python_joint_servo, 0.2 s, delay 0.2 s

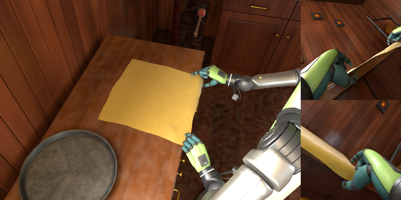R joints 9 42 -47 111 -63 -24 99, 522 -108 -10, 71 32 -62, 57 25 78, 43, tips 15 7 124, 15 86 125, 6 44 75, -10 40 66, -22 39 60. L joints 16 67 -93 123 -98 -76 128, 338 195 3, 86 -27 -44, -42 13 -90, 19, tips 15 -23 124, 15 -71 125, 7 -43 75, -10 -40 66, -21 -39 60. Camera 66 687 927, 44 -45 -78, -72 -70 0
right.servo_j([0.151, 0.733, -0.812, 1.938, -1.104, -0.422, 1.733])
right.gripper.move(0.043)
right.move_thumb(0.015, 0.007, 0.124)
right.move_index(0.015, 0.086, 0.125)
right.move_middle(0.006, 0.044, 0.075)
right.move_ring(-0.010, 0.040, 0.066)
right.move_little(-0.022, 0.039, 0.060)
left.servo_j([0.283, 1.169, -1.628, 2.151, -1.706, -1.325, 2.242])
left.gripper.move(0.019)
left.move_thumb(0.015, -0.023, 0.124)
left.move_index(0.015, -0.071, 0.125)
left.move_middle(0.007, -0.043, 0.075)
left.move_ring(-0.010, -0.040, 0.066)
left.move_little(-0.021, -0.039, 0.060)

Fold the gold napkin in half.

right.servo_j([0.209, 0.778, -0.854, 1.996, -0.977, -0.472, 1.653])
right.move_middle(0.007, 0.044, 0.074)
right.move_little(-0.021, 0.039, 0.059)
left.servo_j([0.291, 1.188, -1.621, 2.187, -1.694, -1.307, 2.228])
left.move_little(-0.021, -0.039, 0.059)
